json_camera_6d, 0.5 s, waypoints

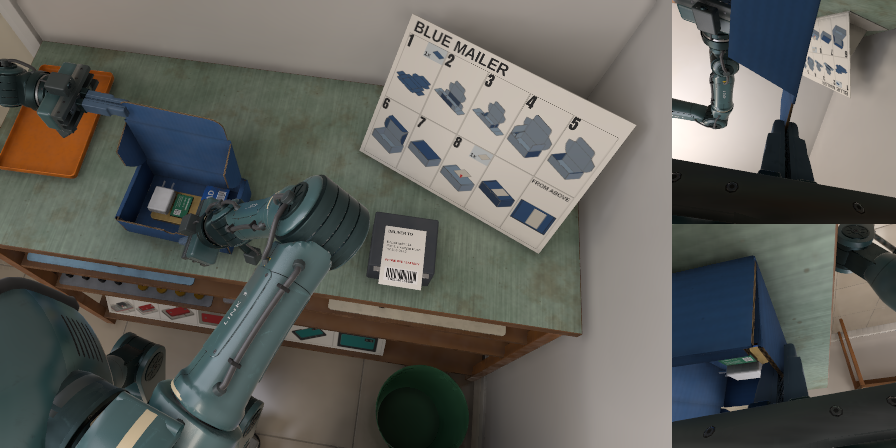R -283 28 1013, -59 14 79, -22 92 -33, 3. L -364 -198 905, 98 21 -8, 22 -89 39, 2. Base. Camera 984, 1 -40 -92
{"right": {"position": [-0.283, 0.028, 1.013], "rotation": [0.773, 0.374, 0.512, -0.222, 0.916, -0.334], "gripper": 0.003}, "left": {"position": [-0.364, -0.198, 0.905], "rotation": [-0.011, 0.400, 0.917, 0.222, -0.893, 0.392], "gripper": 0.002}, "base": [0.000, 0.000, 0.000]}

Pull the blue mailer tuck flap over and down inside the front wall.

{"right": {"position": [-0.284, 0.029, 1.015], "rotation": [0.775, 0.370, 0.512, -0.217, 0.917, -0.334], "gripper": 0.000}, "left": {"position": [-0.367, -0.186, 0.900], "rotation": [0.034, 0.240, 0.970, 0.214, -0.950, 0.227], "gripper": 0.000}, "base": [0.000, 0.000, 0.000]}
